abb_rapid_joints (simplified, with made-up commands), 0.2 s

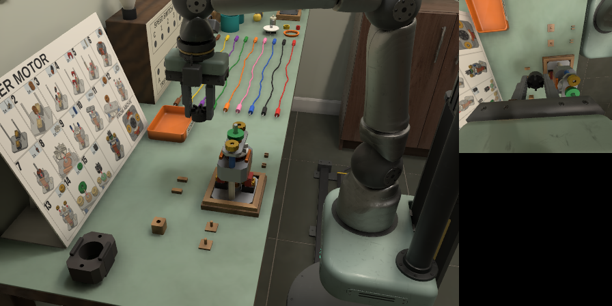R joints -38 2 -17 90 0 88 111, 423 150 161, 1 0 -100, -100 0 -1, 32. Torso joints 250. Camera 210 873 597, 17 -80 -58, -98 -20 0
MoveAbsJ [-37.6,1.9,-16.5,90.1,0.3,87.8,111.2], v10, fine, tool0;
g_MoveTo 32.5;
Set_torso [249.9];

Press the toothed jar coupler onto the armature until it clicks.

MoveAbsJ [-40.9,-1.9,-12.8,89.8,-0.6,92.4,118.7], v300, fine, tool0;
g_MoveTo 22.5;
